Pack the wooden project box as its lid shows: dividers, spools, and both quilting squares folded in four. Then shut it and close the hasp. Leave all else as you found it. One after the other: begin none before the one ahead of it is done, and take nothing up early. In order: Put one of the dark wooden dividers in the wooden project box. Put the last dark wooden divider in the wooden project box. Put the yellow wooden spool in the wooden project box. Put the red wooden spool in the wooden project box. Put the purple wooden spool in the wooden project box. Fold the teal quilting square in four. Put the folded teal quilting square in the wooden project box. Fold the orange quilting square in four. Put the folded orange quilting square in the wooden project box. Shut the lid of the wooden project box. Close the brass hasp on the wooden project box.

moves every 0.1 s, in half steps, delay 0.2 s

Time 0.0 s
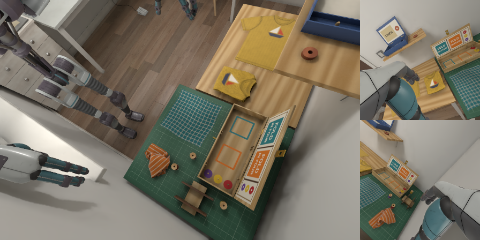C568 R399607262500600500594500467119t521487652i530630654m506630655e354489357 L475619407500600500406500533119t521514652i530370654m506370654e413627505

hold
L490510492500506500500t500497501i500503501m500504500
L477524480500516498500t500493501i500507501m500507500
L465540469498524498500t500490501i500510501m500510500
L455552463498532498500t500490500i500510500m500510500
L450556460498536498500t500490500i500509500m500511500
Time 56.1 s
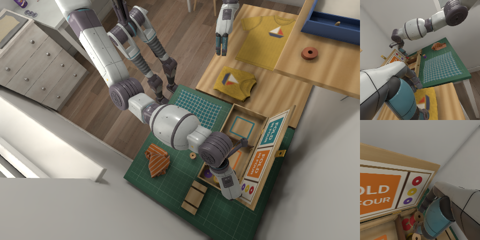C568 R517693248499600501527501404011t522537653i523581654m509555579e418652340 L522668403499600491515509598056t521480653i530404655m506404654e535652539

hold
R500502502500500498500
hold
hold
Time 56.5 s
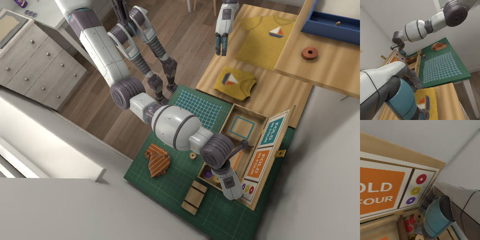C568 R517695248500600500527500404011t522537653i523581654m509555579e418653341 L522667403499600491515509598056t521480653i530404655m506404654e535653539

R495502497496500499500
R493504495494500499500
R495506497
R500504500
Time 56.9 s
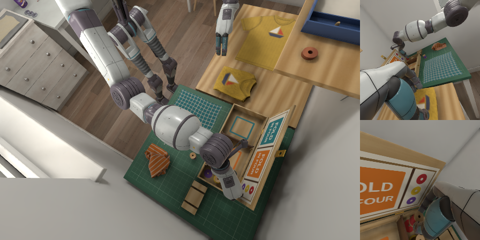C568 R517696247500600498527498404011t522537653i523581654m509555579e416654341 L522668403499600491515509598056t521480653i530404655m506404654e535653539

R500508502
R500512502
R502512500
R500514500
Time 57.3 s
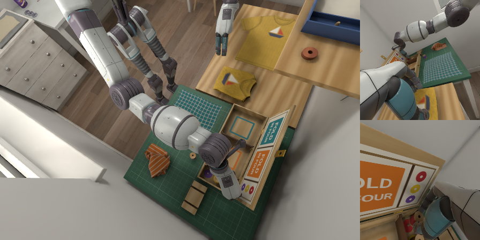C568 R517697247500600497527497404011t522537653i523581654m509555579e416655341 L522668403499600491515509598056t521480653i530404655m506404654e535653539

R500516500
R500516500
R500516500
R500516500
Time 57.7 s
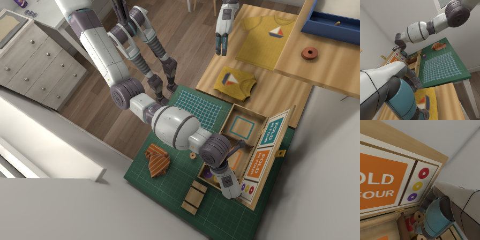C568 R517700247500600497527497404011t522537653i523581654m509555579e416655342 L522668403499600491515509598056t521480653i530404655m506404654e535653539

hold
R500504500
hold
hold
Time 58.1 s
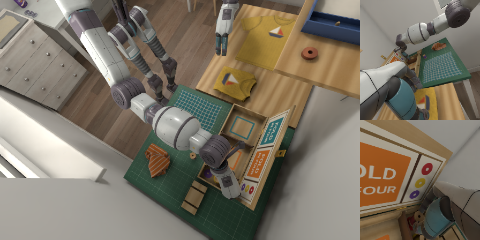C568 R517703247500600497527497404011t522537653i523581654m509555579e417656342 L522668403499600491515509598056t521480653i530404655m506404654e535653539

Rt502508498i501492499m500501500
Rt501503499i500497499m500501500
Rt500499500i500500499m500499500
Ri500500499m500499500
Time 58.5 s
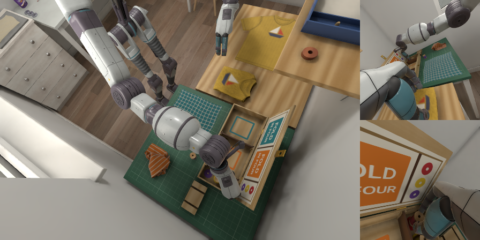C568 R517703247500600497527497404011t522537653i523582655m509556579e416656342 L522668403499600491515509598056t521480653i530404655m506404654e535653539

Rt500499500i500501500
R500498500
Rt500497500i500503500
hold
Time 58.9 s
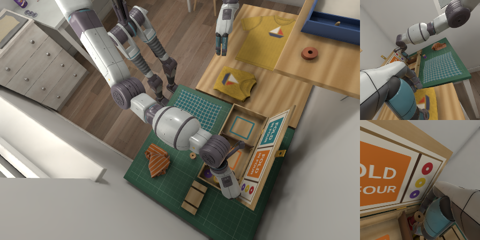C568 R517703247500600497527497404013t522535653i523583654m509555579e416656342 L522668403499600491515509598056t521480653i530404655m506404654e535653539

Rt500497500i500502500m500500502
Rt500497500m500500507
Rm500500507
Ri500499501m500500508
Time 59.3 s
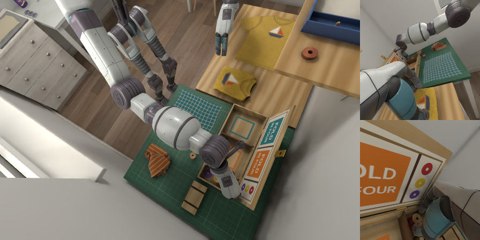C568 R517703247500600497527497404018t522532653i523586654m509555580e416656342 L522668403499600491515509598056t521480653i530404655m506404654e535653539

R500496500m499500507
R500478500
R497458503
R479452515m500500502
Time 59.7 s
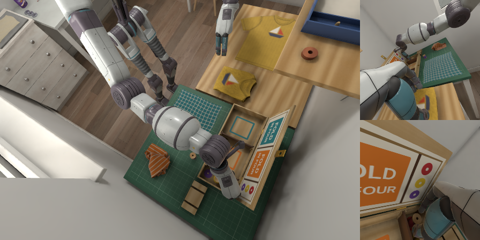C568 R517702247500600497527497404019t522531653i523586655m508554590e416655342 L522668403499600491515509598056t521480653i530404655m506404654e535653539

R460462533
R439482550e423542502
R425494561502500500500e407548506
R416504567504500501500
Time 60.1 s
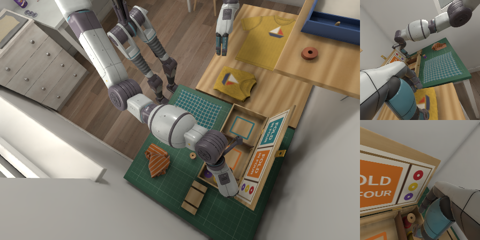C568 R511693252501600497527497404019t522531653i523585655m508554593e406660342 L522668403498600491515509598056t521480653i530404655m506404654e535653539

R416506567
R418504567504500501500
R418506567
R422504564505500503500
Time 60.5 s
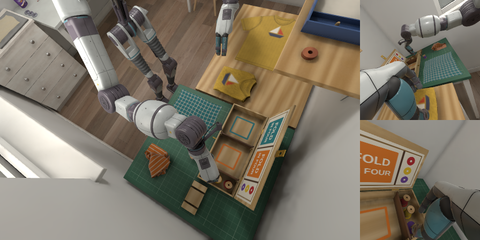C568 R494693266501600497527497404019t522531653i523585655m508554593e386670346 L522667403499600491515509598056t521480653i530404655m506404654e535653539

R428504556505500503500
R448504544e443510510
R466504530
R483502514
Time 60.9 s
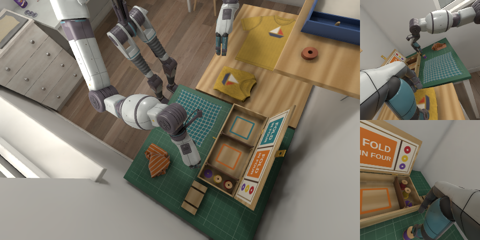C568 R479694279501600498527498404019t522531653i523585655m508554593e370675350 L522667403499600491515509598056t521480653i530404655m506404654e535653539

hold
R500502500502500502500
hold
R502504500i499501500
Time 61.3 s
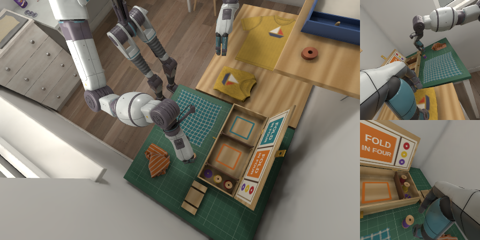C568 R476694281500600499527499404019t522531653i523585655m508554593e368676350 L522668403499600491515509598056t521480653i530404655m506404654e535653539

R505522497t500497500i499503500
R511542494
R512550491
R509546494
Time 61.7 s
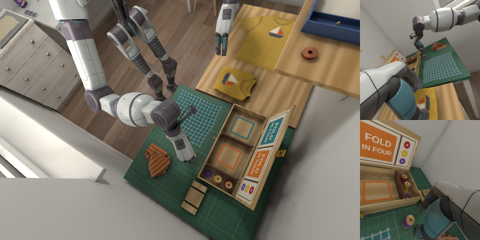C568 R477697281500600500527500404021t522529653i522587655m508554593e369676351 L522667403499600491515509598056t521480653i530404655m506404654e535653539

R503540497
R500532502
R500518500
hold
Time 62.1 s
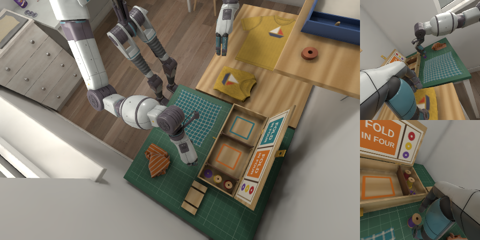C568 R478706280500600500527500404023t521528653i522588655m508554593e369678354 L522668403499600491515509598056t521480653i530404655m506404654e535653539

hold
hold
Rt500505500i501495500
Rt500506500i501493500
Rt500506500i501493500
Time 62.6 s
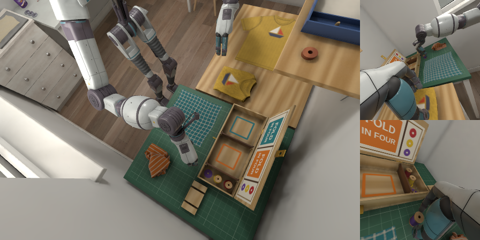C568 R478708280500600500527500404023t521528653i522588655m508554593e369678354 L522668403499600491515509598056t521480653i530404655m506404654e535653539

Rt500505500i500493500
Rt500504500i501494500
Rt500502499i500496499
Rt500506498i501493497m500500497
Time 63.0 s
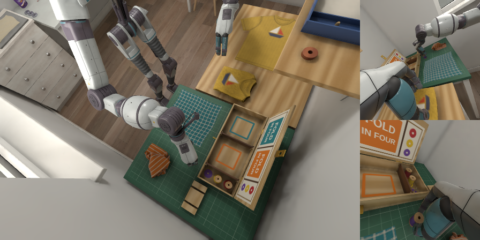C568 R478708280500600500527500404013t522534654i523581656m508554593e369678354 L522668403499600491515509598056t521480653i530404655m506404654e535653539

Rt500511497i501489496m500499496
Rt501512497i502489497
Rm500500496
Rm500500496
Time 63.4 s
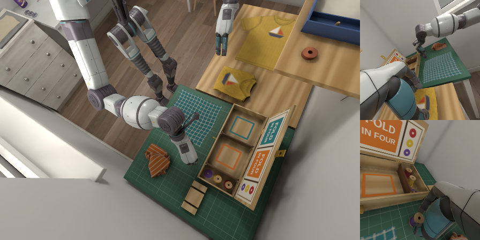C568 R478708280500600500527500404012t521534653i523579654m508554590e369678354 L522668403499600491515509598056t521480653i530404655m506404654e535653539

Rm500500496
Rm500500496
R500486500
R500460500m500500496
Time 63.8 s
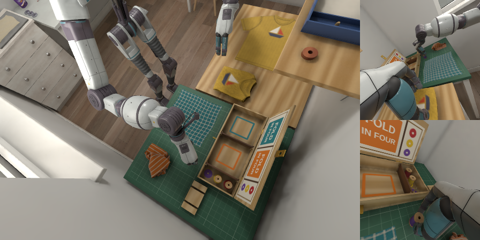C568 R478708280500600500527500404011t522535653i524579655m508554585e369678354 L522668403499600491515509598056t521480653i530404655m506404654e535653539

R507434492
R517420482m500501497
R535430462e547464463
R556460439e568460463
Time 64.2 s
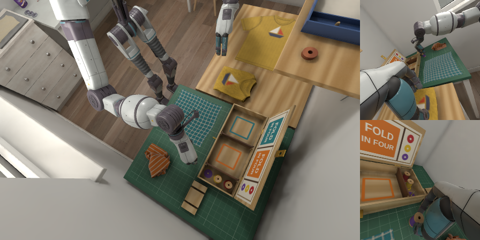C568 R479698279500600500527500404011t522535653i524579655m509554581e372676350 L522667403499600491515509598056t521480653i530404655m506404654e535653539

R565488424m500501499e579464469
R568504426e581468476
R553512443e560476485
R528524469
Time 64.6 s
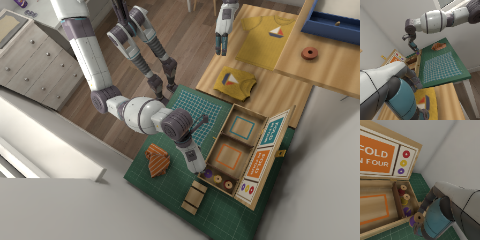C568 R490691266499600501527501404012t522535653i524579655m509556579e388668343 L522668403499600492515509598056t521480653i530404655m506404654e535653539

R507530492
R500518500
hold
hold
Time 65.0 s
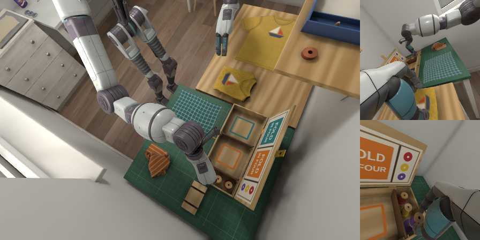C568 R496695260499600501527501404012t522535653i524579655m509556579e392666343 L522668403499600491515509598056t521480653i530404655m506404654e535653539

hold
hold
R499502494
R498504490500500502500
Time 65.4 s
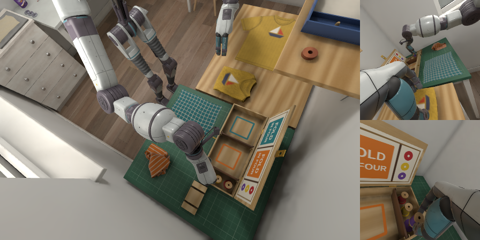C568 R496695260500600500527500404012t522535653i524579655m509556579e392667343 L522668403499600491515509598056t521480653i530404655m506404654e535653539

R498504492
R500506498
R500510502
R500512502
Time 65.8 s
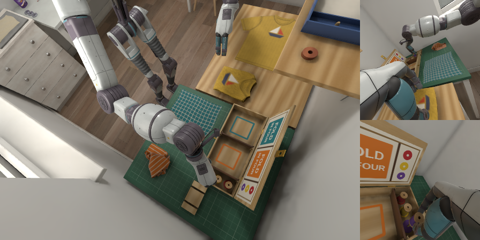C568 R496696258499600500527500404012t522535653i524579655m509556579e393666343 L522667403499600491515509598056t521480653i530404655m506404654e535653539

R500512500
R500514500
R500516500
R500516500
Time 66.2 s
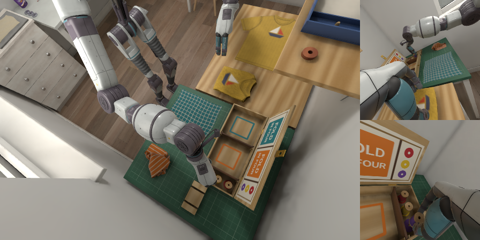C568 R496699259499600500527501404012t522535653i524579655m509556579e393667344 L522668403499600491515509598056t521480653i530404655m506404654e535653539

R500516500
R500514500
R500510500
hold
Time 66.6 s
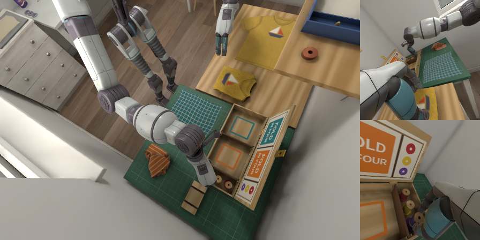C568 R496702259499600500527501404012t522535653i524579655m509556579e392668344 L522668403499600491515509598056t521480653i530404655m506404654e535653539

hold
hold
Rt501505499i500494499
Rt500499500i500499500
Ri500501500
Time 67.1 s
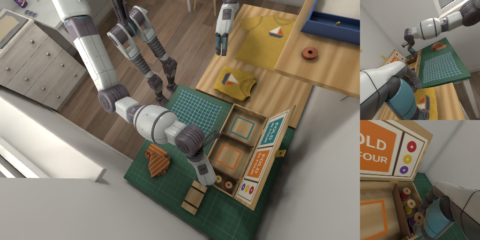C568 R496703259499600500527500404012t522535653i524580655m509556579e392668345 L522668403499600491515509598056t521480653i530404655m506404654e535653539

Rt500499500
Rt500499500i500501500
Rt500498500
Rt500497500i500502499
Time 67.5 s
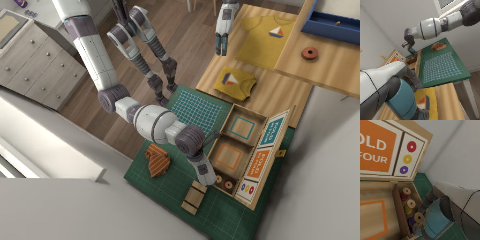C568 R496703259499600500527500404014t522534653i523581655m509556579e392668344 L522668403499600491515509598056t521480653i530404655m506404654e535653539

Rt500496500
Rt499496500
Rt499496500
hold
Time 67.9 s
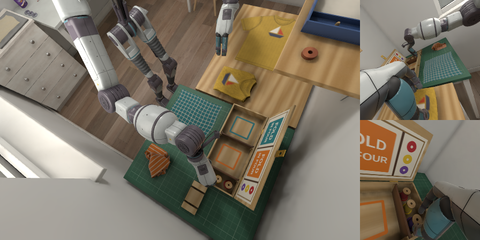C568 R496703259499600500527500404016t522533652i523583654m509556579e392668344 L522668403499600491515509598056t521480653i530404655m506404654e535653539

R498498500t499496501
R498486500t499495501
R498464500t498495501
R498444509
R499438525502502498500t500501500i500501501m500499505
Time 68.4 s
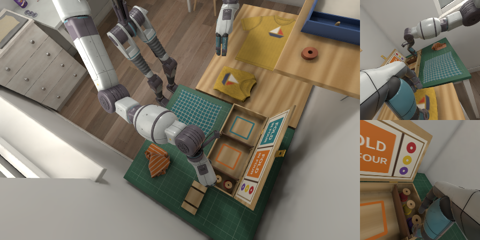C568 R495700259499600500527500404021t522529653i523584654m509556579e392667344 L522668403499600491515509598056t521480653i530404655m506404654e535653539

R501452551503506495500t500503500i499501501m500500507
R503474581502510491500i499501500m500500507
R504490602501512487500m500501505e477542538
R501496608501514487500m500500503
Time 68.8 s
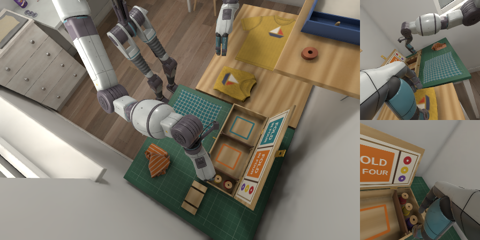C568 R496690269504600501523500403019t521530653i523585655m509555585e391670346 L522668403499600491515509598056t521480653i530404655m506404654e535653539

R501494608503514487500m500500503
R503496608503514487500m500500503
R502496606504514489500
R503496608504514489500m500500502
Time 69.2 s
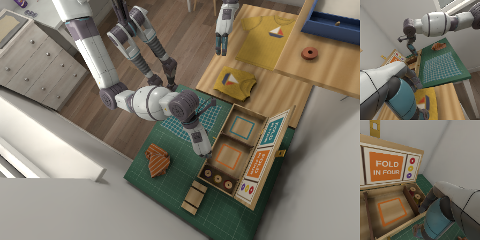C568 R497688291514599500513498401019t521531653i523585655m509555589e386680356 L522667403499600491515509598056t521480653i530404655m506404654e535653539

R503496610503514487500e496536556
R503496610503512487500m500499502
R502496606502512489500
R503498600502512489500
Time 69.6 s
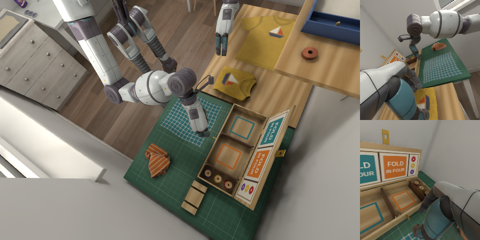C568 R498687314524597500503499400019t521531653i523585655m509555592e385688368 L522667403499600491515509598056t521480653i530404655m506404654e535652539

R504498583502510491500
R503500559503506493500
R501502534502504498500
hold
